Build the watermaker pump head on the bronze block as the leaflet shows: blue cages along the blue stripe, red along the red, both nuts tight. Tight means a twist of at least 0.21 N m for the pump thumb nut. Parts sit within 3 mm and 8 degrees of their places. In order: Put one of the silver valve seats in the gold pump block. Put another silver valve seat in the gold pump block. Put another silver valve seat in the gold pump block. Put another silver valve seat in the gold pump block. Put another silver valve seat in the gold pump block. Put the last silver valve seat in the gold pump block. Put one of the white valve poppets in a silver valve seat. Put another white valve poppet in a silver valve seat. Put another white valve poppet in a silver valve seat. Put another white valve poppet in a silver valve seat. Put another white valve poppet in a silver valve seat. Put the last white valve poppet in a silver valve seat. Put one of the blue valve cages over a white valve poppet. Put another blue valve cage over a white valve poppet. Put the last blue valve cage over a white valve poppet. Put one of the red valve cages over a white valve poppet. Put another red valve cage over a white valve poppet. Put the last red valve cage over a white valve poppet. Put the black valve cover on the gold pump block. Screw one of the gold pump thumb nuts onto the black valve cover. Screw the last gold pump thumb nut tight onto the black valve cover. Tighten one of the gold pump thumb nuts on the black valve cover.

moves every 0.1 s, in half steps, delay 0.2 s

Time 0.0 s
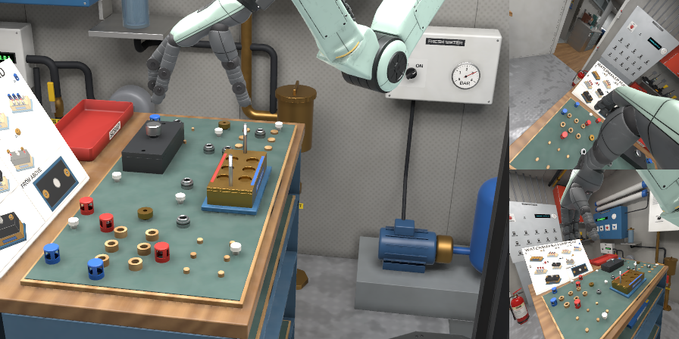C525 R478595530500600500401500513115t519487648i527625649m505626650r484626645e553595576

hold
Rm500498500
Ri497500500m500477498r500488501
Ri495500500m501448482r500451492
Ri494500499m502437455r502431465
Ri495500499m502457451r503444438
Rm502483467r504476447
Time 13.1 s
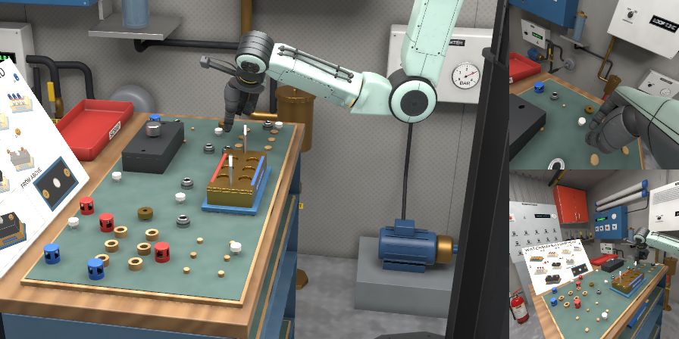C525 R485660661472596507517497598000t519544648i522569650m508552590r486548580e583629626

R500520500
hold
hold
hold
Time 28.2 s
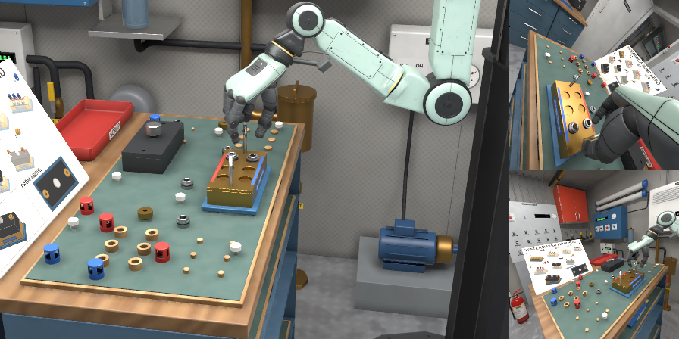C525 R495646618492599509413497452023t520527648i520585650m508552588r486548579e599630626

R469522572493530496500m500500501
R470530570492532498500
R473536565494530499500
R477542558495528497500
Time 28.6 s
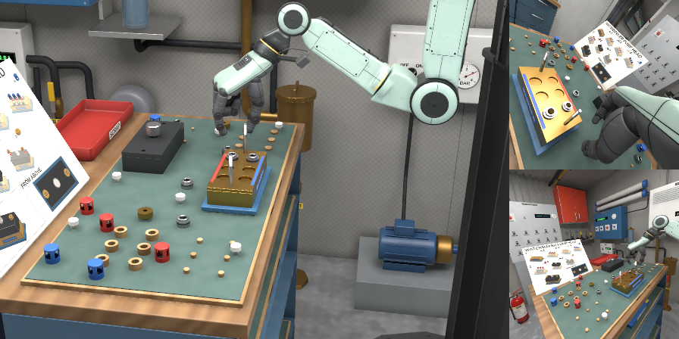C525 R488650633496600503404497474023t520527648i520585650m508552589r486548580e594630627

R483544539496524498500
R490538522498518499500
R496524507
R499508502502502501500
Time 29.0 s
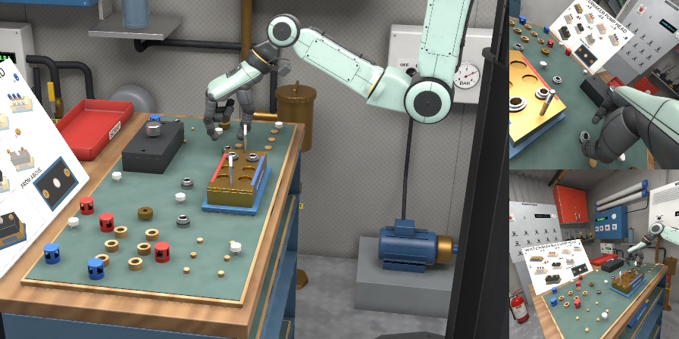C525 R484659643499600499400499492023t520527648i520585650m508552589r486548580e593630627

hold
hold
R501522498t500501500
R501540498t500504500i501496500
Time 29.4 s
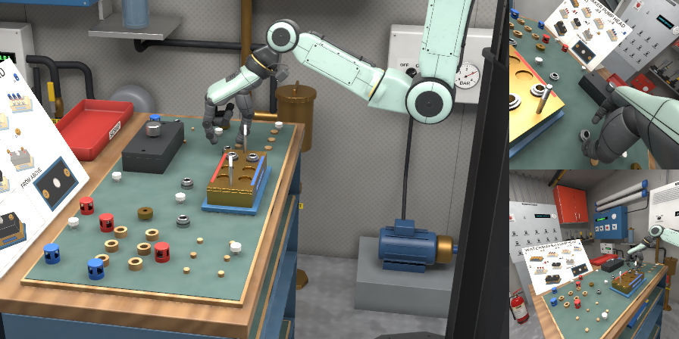C525 R484660643498600500400498493023t520527648i520585650m508552589r486548580e594630627

R501530498t500508500i501493500
R501512498t500510500i501490500
Rt500501500i500499500
Rt500504499i500496499m500500498r500500498
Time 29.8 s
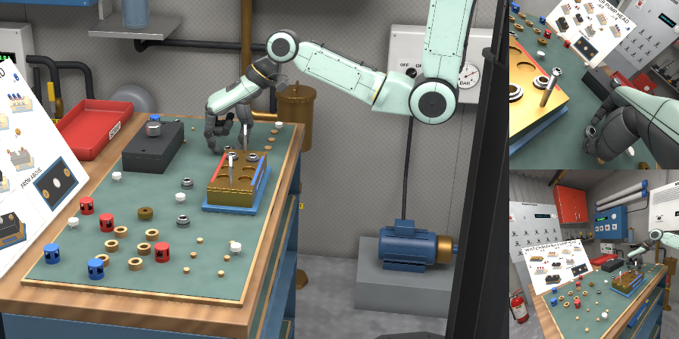C525 R484666643498600500400498493012t520534649i521578650m508552589r486548580e595630626

Rt501507498i501492498m500499496r500500496
R498496499t500509498i501491498
R495478493m500500496r500500496
R487460482t501509498m500500496r500500497
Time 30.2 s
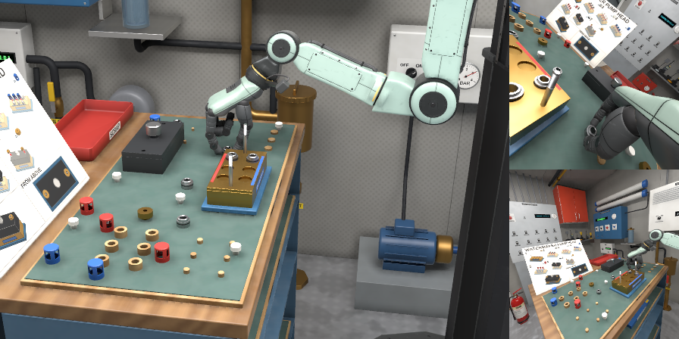C525 R484666642498600500400498493009t520536648i521576649m508551586r487548576e595630626

R476450457i501492498m500500496r500500497
R466450433m500500496r500501497
R468454416
R481462407m500500496r500501497
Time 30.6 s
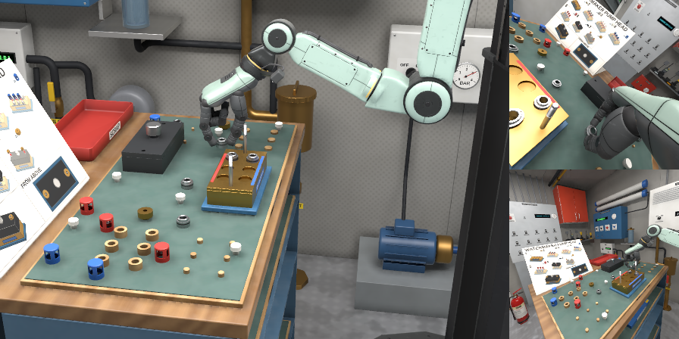C525 R479656633498600500400498493009t519536648i521576649m508552581r487549572e590629627

R499468403
R515476403m500501498r500501497
R532488408
R543500418m500502499r500502499
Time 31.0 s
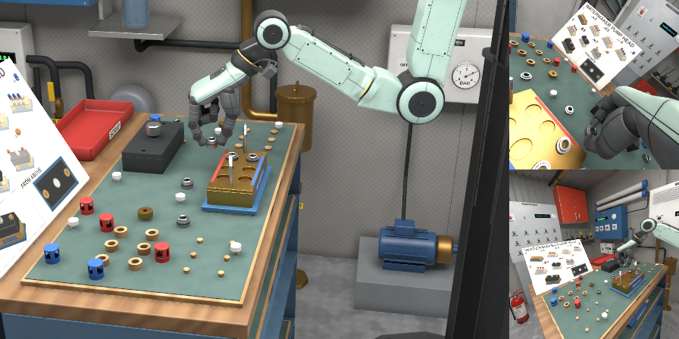C525 R478649612498600501400498493009t519536648i521576649m508552577r486550569e586629625

R535516444
R522524469
R512520486
hold
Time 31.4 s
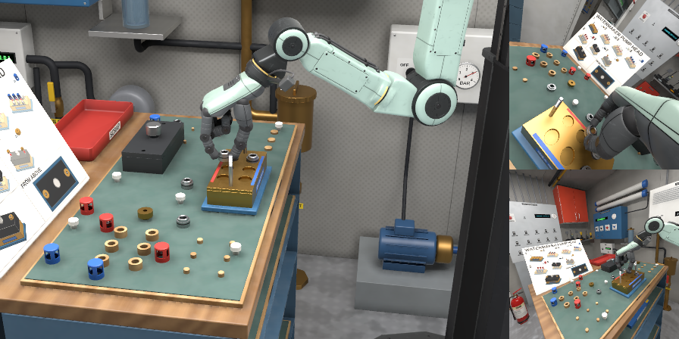C525 R485652599498600501400498493010t520536648i521576649m509554576r486552568e593630625

hold
hold
R500502500
R502506501
R503506499
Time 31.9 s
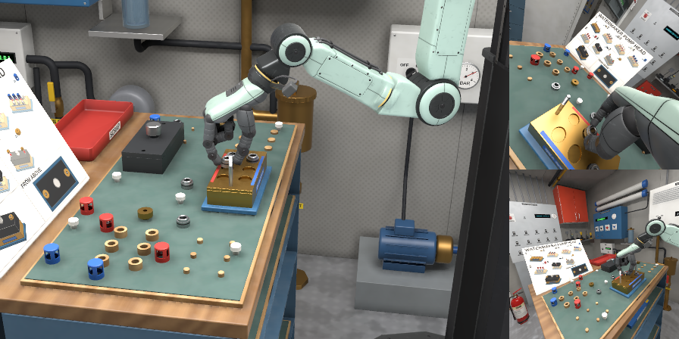C525 R486653598498600500400498493010t520536648i521576649m509554576r486552568e593630625

R500504500
R500504500
hold
hold
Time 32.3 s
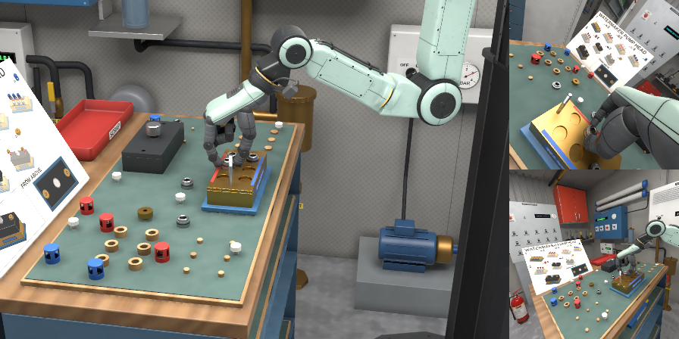C525 R486654598498600500400498493010t520536648i521576649m509554576r486552568e594630625

hold
R500502500500498500500t501504499i501496499
R500502500500496500500t500499500i500499500
Ri500501500
Rt500499500
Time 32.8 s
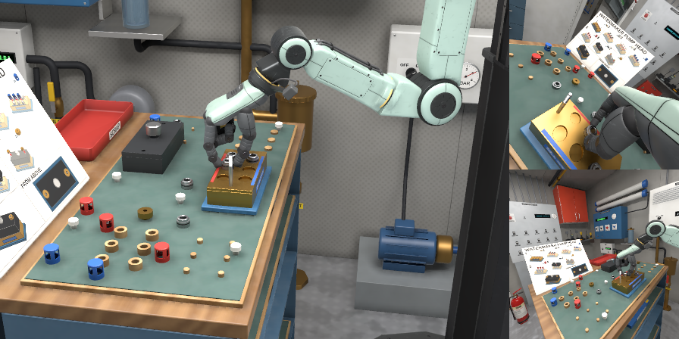C525 R486654598498600500400498492010t520536648i521577650m509554576r486552568e594630625

Rt500499500i500501500
Rt500498500
R500500500t500493500i499505499m500500501r500500501
R500496500t500491501i499507500m500499506r500498505
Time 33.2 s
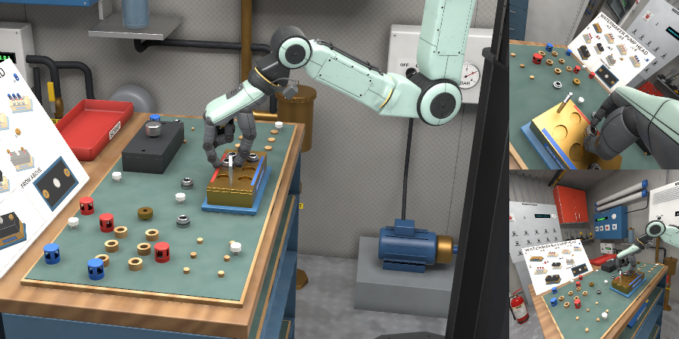C525 R486654598498600500400498491012t520535648i521579650m508554576r486552568e594630625

R500482500t500491501m500498509r500497508
R497464505500502500500t500497501i500502501m499499509r500498508
R488450530500496500500m499500506r500499506
R475444557500488500500t500502500i500499500
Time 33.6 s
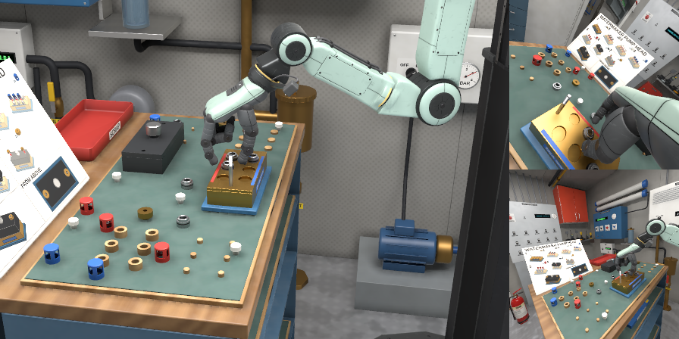C525 R486650599498600500400498491024t519526649i520586650m508552585r487549576e592630625

R465458579500484500500m500500503r500500502
R459474594500484500500
R458488600500486500500
R459496599501486498500
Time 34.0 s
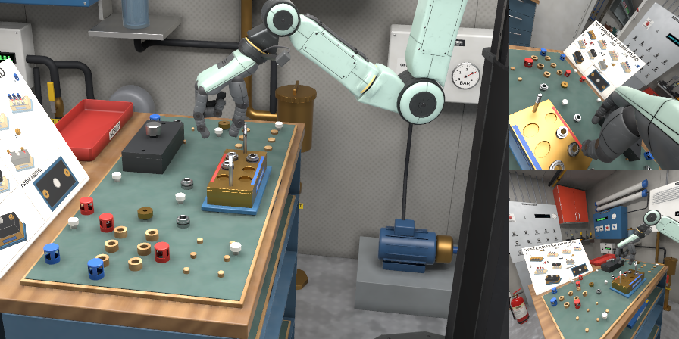C525 R479641615498600499402498481022t520527649i520585650m508552589r487549579e583629626

R459500599501486498500
R459504599502488501500
R459508599502488501500
R459512599500486500500
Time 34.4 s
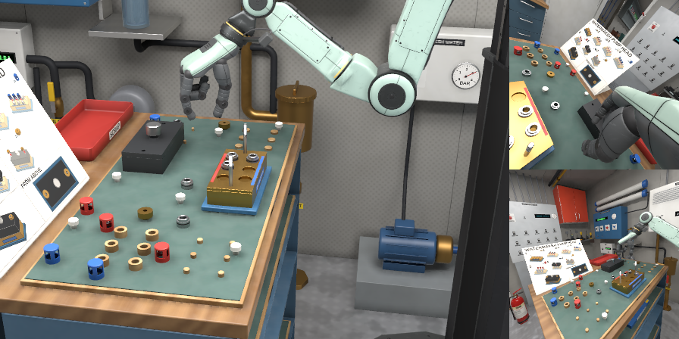C525 R470641637498600499405498470022t519527649i520585650m508552589r487549579e571626633

R459516599500486500500
R460522597502488501500
R461526595502488501500
R460532592502486501500
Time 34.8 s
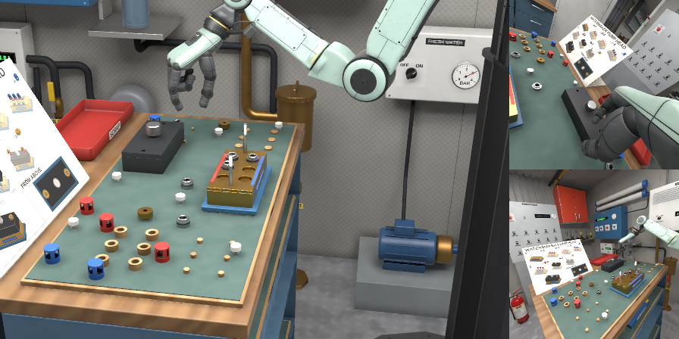C525 R461645660499600499408499460022t519527649i520585650m508552589r487549579e560621644

R463540587502486501500
R468548578502488501500
R476550555501490503500
R487548532501492503500
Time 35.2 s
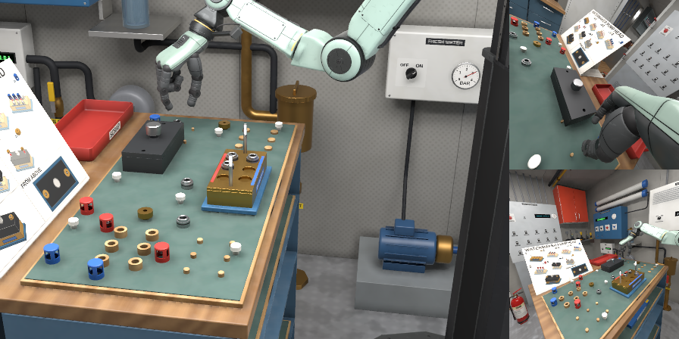C525 R454653679499600499413499450022t519527649i520585650m508552589r487549579e550613655

R496532511502496501500
hold
R499500497502500501500
hold
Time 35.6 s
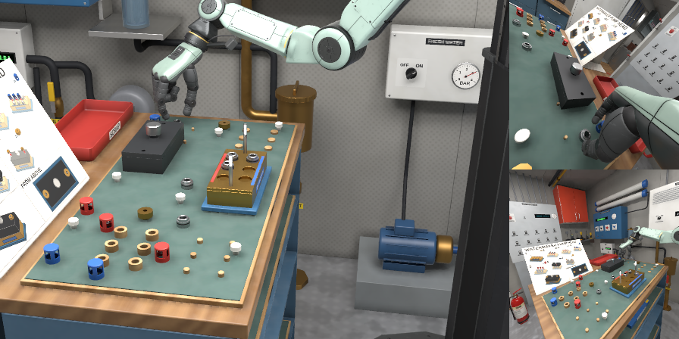C525 R452660683499600498415498447022t519527649i520585650m508552589r487549579e547611658

R500502500t500502500i500499500
R500520500t500506500i500495500
R500538500t500509500i501492500
R501532498t500505500i501490500
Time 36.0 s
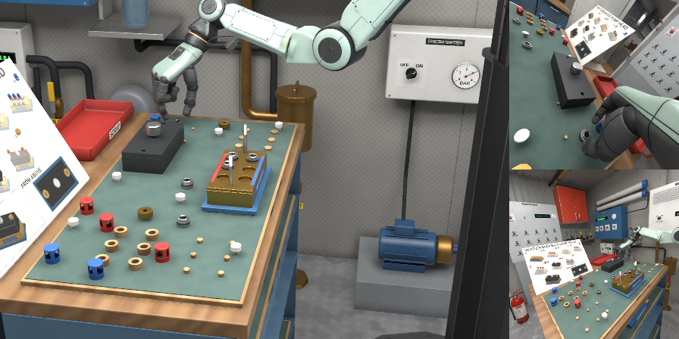C525 R452662683499600499415498447019t520530649i520584650m508552589r487549579e548611658

R500512500t500505500i500495500
Rt500500499i500499500
Rt500505499i500497499m500500499r500500499
Rt500508498i501492498m500500496r500500496
R500498500t501510497i501490497
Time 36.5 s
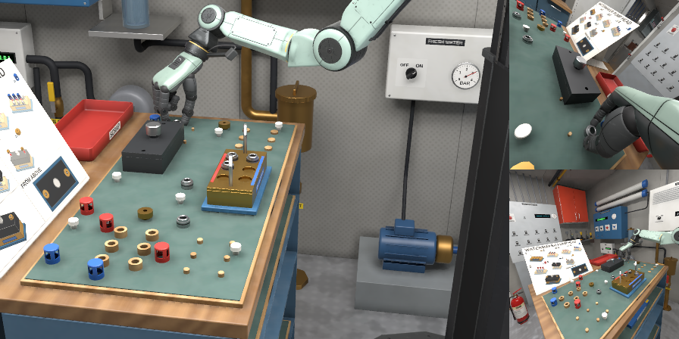C525 R452666683499600499415498447011t520535649i521577650m508552590r487549579e548611658

R501480494m500500496r500500496
R502458483t501511497i501490497m500500496r500500497
R507444458t501511498m500500496r500500497
R513442432m500500496r500501497
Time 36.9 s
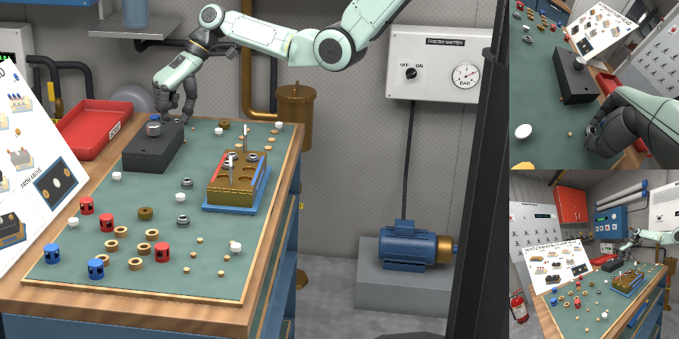C525 R452663683499600499415498447009t519536648i521576650m508552585r487549575e548612657

R520448415
R523454408m500500496r500501497
R527460405
R529466406m500501497r500501497
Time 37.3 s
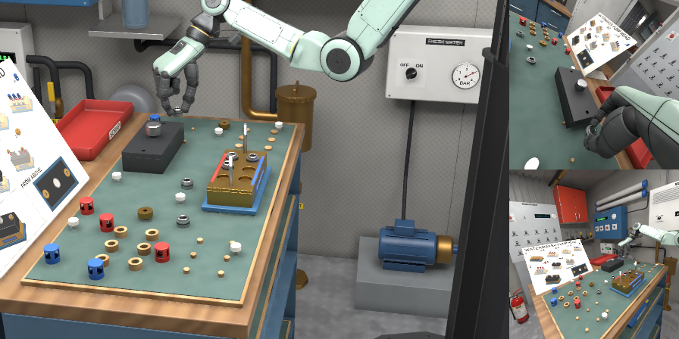C525 R455651667498600500415498447009t519536649i521576650m508552580r487550571e553617648

R533470406
R539472405
R543476405
R547480407
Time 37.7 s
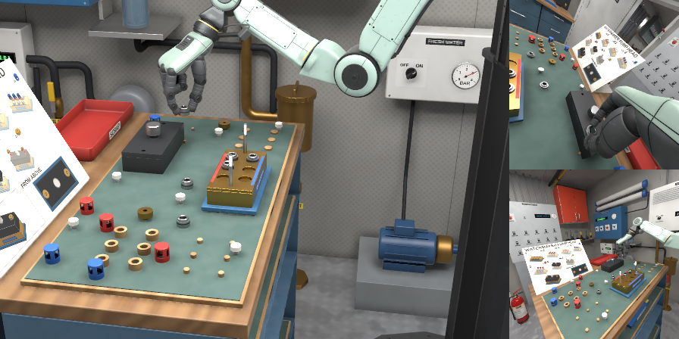C525 R462643646498600500415498447009t519536649i521576650m508553577r486551568e561622639

R551486412
R555490412
R559494414
R562500417
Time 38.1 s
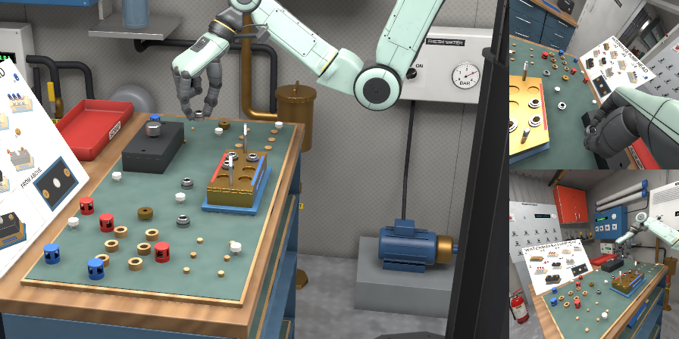C525 R472639626498600500415498447009t519536649i521576650m508553577r486551568e571626631

R565508419
R567518425
R562534434
R556550444
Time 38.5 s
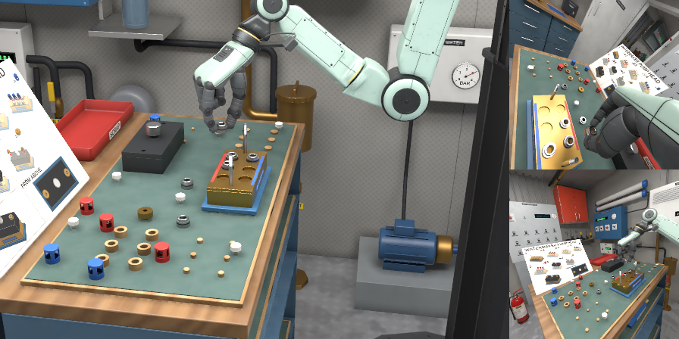C525 R486640607498600500415498447009t519536649i521576650m508553577r486551568e585629626

R538554464
R518546485
R505528496
hold
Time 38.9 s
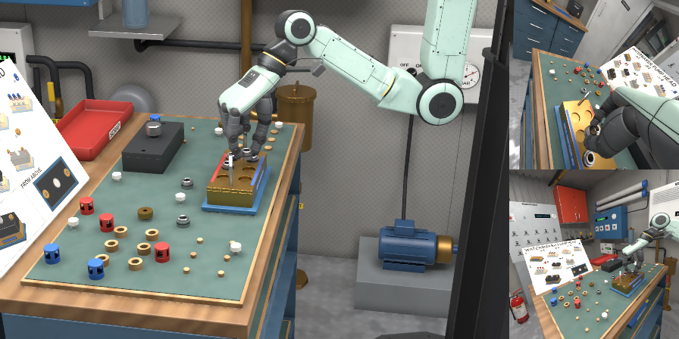C525 R496650597499600499415498447009t519536649i521576650m508553577r486551568e598630626

hold
hold
hold
hold
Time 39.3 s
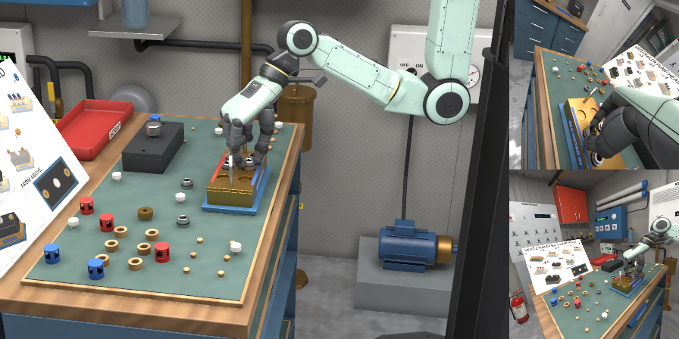C525 R497653597499600499415498447009t519536649i521576650m508553577r486551568e599630626

R500502500
R500504500
R502504501
R502504501
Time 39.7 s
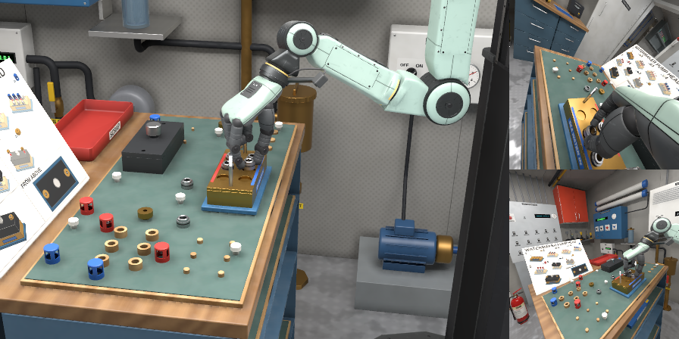C525 R497653597499600499415498447009t519536649i521576650m508553577r486551568e599630626

R500504500
R500504500
hold
hold
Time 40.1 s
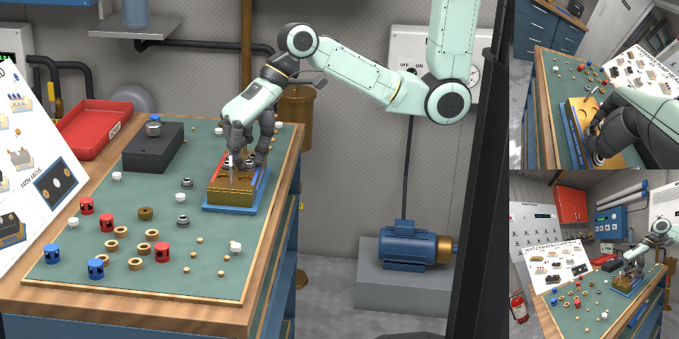C525 R497654597499600499415498447009t519536649i521576650m508553577r486551568e600630626

R500502500500498500500t501505499i501495499
R500502500500496500500t500499500i500499500
R500502500500496500500i500501500
Rt500499500
Rt500498500
Ri500500499
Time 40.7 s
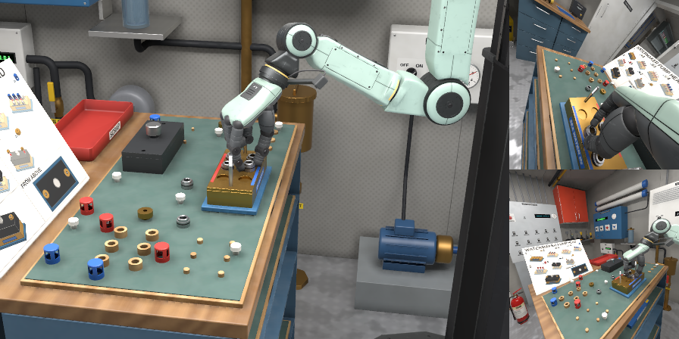C525 R497654597499600499417498445011t519536649i521578650m508553577r486551568e599630626

R500500500t500493500i499504499m500500501r500500501
R500498500t500490500i499508500m500499506r500498506
R500486500500502500500t500490500i499506500m500499505r500499506
R496472500500506500500t500496500m500500507r500499507
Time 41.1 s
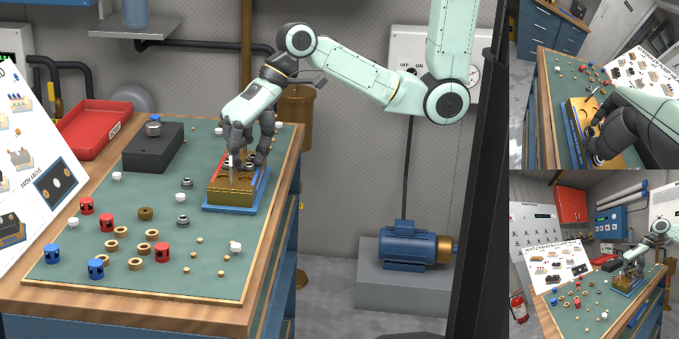C525 R497654597499600499417498445019t519530648i520582649m508553579r487550570e599630626

R478466502500516500500t500501500m500500503r500499506
R459470505500524500500m500500503r500499505
R436480508500528500500m500500503
R419490510502530501500
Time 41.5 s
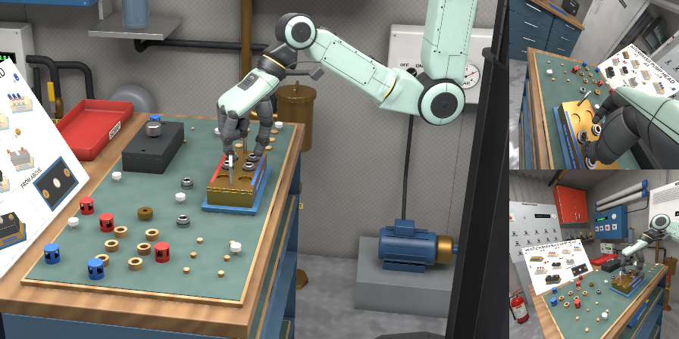C525 R492647597499600499411498454023t519527648i520586649m508552585r487548578e594630625

R412504511502532501500m500500503
R413518509500532500500m500500503
R424536509499530502500
R439552507501526503500
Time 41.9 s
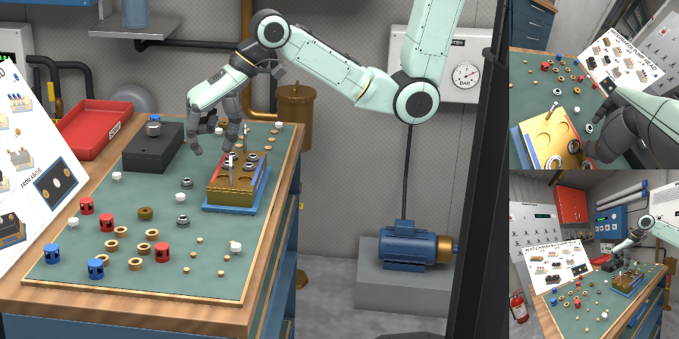C525 R474648600500600499403499477023t519527648i520586649m508552588r487548579e579628623

R463556505501518503500
R483546502501512503500
R497528501
hold
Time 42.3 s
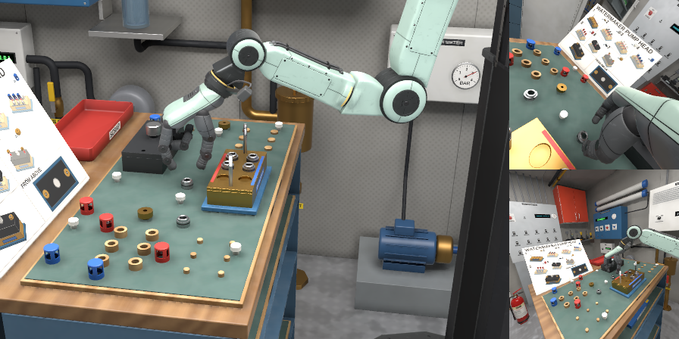C525 R464659601499600500400499492023t519527648i520586649m508552589r487548579e575627622

hold
R500500500
R500504500t500501500
R500524500t500505500i500497500
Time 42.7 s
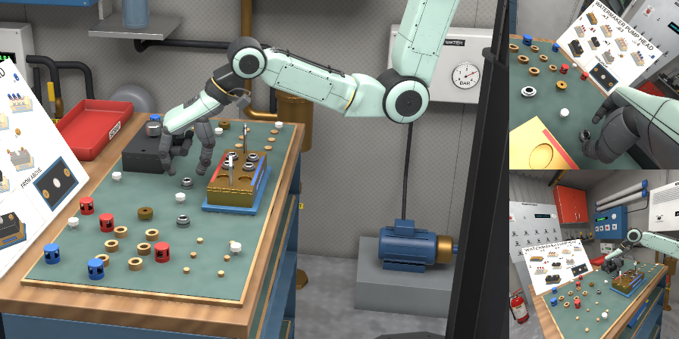C525 R464660601498600500400498492023t519527648i520586649m508552589r487548579e576628622

R500540500t500508500i501493500
R500530500t500510500i501490501
R500510500t500503500i501490500
Rt500503500i500497500
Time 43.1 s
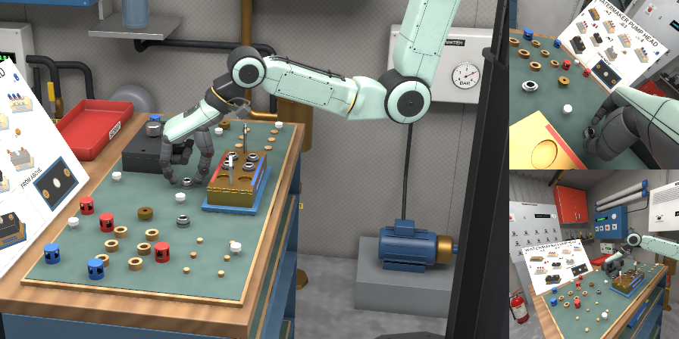C525 R464666601499600500400499492012t519535649i520579650m508552589r487548579e578628622

Rt500502499i500498499
Rt501507498i501495498m500500497r500500498
R500498500t501510497i501491497m500499496r500500496
R501476498m500500496
R506450497i501491498m500500496r500500497
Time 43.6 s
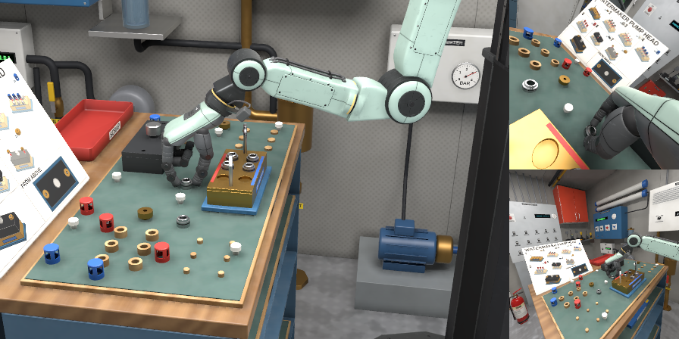C525 R464666601498600500400498492010t519536648i521577650m508552588r487548578e578628623

R522430489m500500496r500500497
R544424479m500500496r500500497
R568444467t501508498m500500496r500501497
R585472458m500500496r500501497
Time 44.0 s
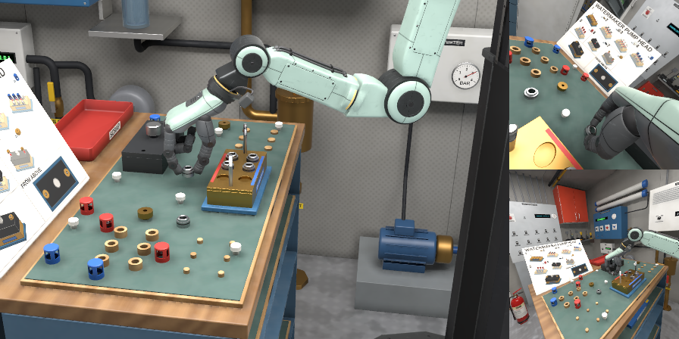C525 R468654599498600500400498492009t519537648i521577650m508552583r487548574e579628622

R591498454
R588514457m500501497r500501497
R569520465
R548518476
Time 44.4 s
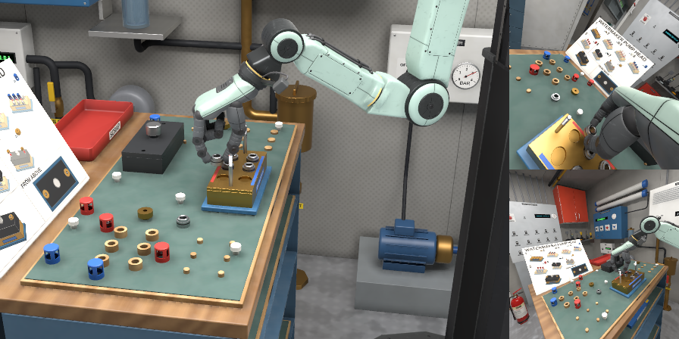C525 R486650590497600500400497493009t519536648i521577650m509552578r487549570e592630624

R524512490m500501499r500502499
hold
hold
R501500498
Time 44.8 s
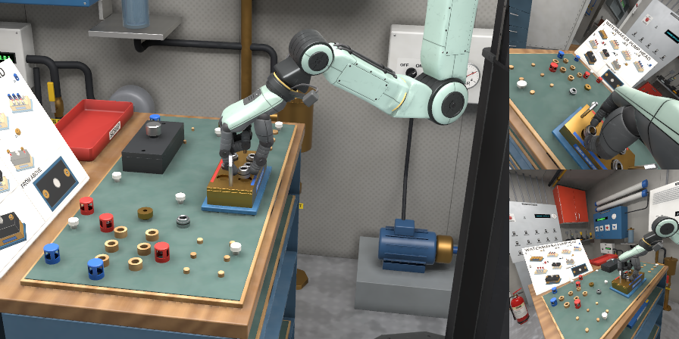C525 R495653586498600500400498492010t519536648i521577650m509554576r486551568e597630626

R501500498
R503502499
R502506501
R502506501
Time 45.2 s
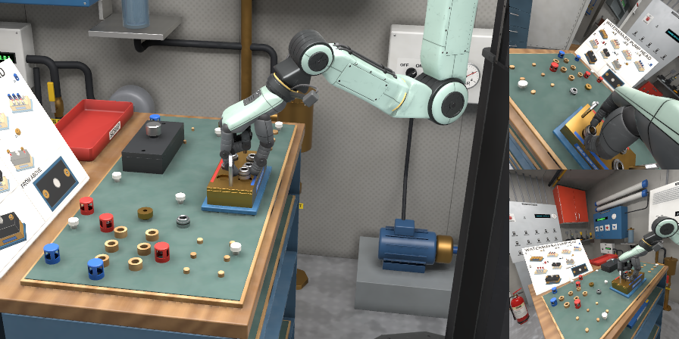C525 R495653586498600500400498492010t519536648i521577650m509554576r486552567e597630626

R502506501
hold
R500502500
hold
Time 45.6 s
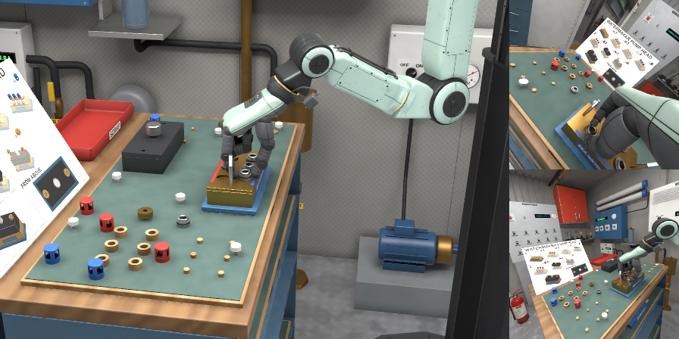C525 R495654586498600500400498492010t519536648i521577650m509554576r486552567e598630626

hold
R500502500500498500500t501504499i501495499
R500502500500496500500t500501500i500499500
Rt500499500i500501500
Ri500501500
Rt500499500i500501500
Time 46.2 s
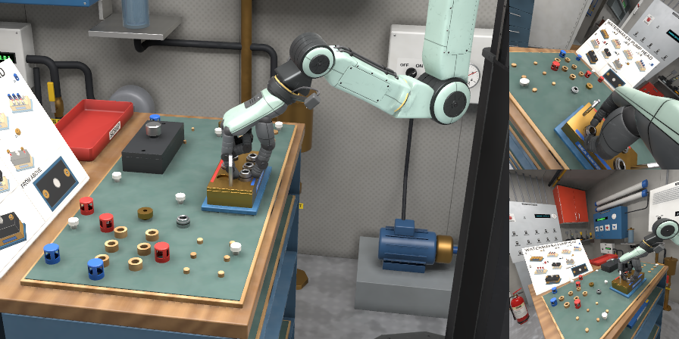C525 R495654586498600500400498491011t519535648i521577650m509554576r486552567e599630626

Ri500502500
R500500500t500495500i499506500m500500501r500500501
R498498499t500494500i499509500m500500502r500498505
R498486499500502500500i499509500m500498509r500499506
